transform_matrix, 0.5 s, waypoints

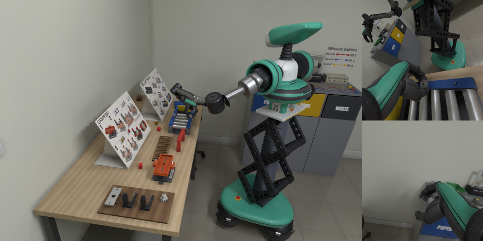R 461 -399 1046, 61 -6 -79, 41 -82 38, 36, tips 15 21 124, 24 73 125, 6 73 125, -10 40 66, -21 39 60. L 401 379 921, 2 0 -100, 42 91 1, 17, tips 16 -31 124, 23 -63 125, 6 -63 125, -10 -43 56, -22 -42 51. Base. Camera -689 1448 1686, 66 -59 -47, -66 -75 3
right matrix: 0.678 0.414 0.608 0.461 0.562 -0.825 -0.064 -0.399 0.475 0.385 -0.791 1.046; gripper: 0.036; thumb: 0.015 0.021 0.124; index: 0.024 0.073 0.125; middle: 0.006 0.073 0.125; ring: -0.010 0.040 0.066; little: -0.021 0.039 0.060
left matrix: -0.905 0.425 0.021 0.401 0.425 0.905 -0.003 0.379 -0.020 0.006 -1.000 0.921; gripper: 0.017; thumb: 0.016 -0.031 0.124; index: 0.023 -0.063 0.125; middle: 0.006 -0.063 0.125; ring: -0.010 -0.043 0.056; little: -0.022 -0.042 0.051
base: 0.000 0.000 0.000

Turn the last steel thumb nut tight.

right matrix: 0.677 0.414 0.608 0.461 0.562 -0.825 -0.064 -0.398 0.475 0.385 -0.791 1.046; middle: 0.005 0.072 0.125
left matrix: -0.802 0.597 0.003 0.402 0.597 0.802 -0.002 0.377 -0.004 0.000 -1.000 0.920; gripper: 0.002; thumb: 0.013 -0.048 0.119; index: 0.022 -0.056 0.122; middle: 0.006 -0.056 0.121; ring: -0.011 -0.043 0.056; little: -0.021 -0.041 0.051
base: -0.001 -0.001 0.001
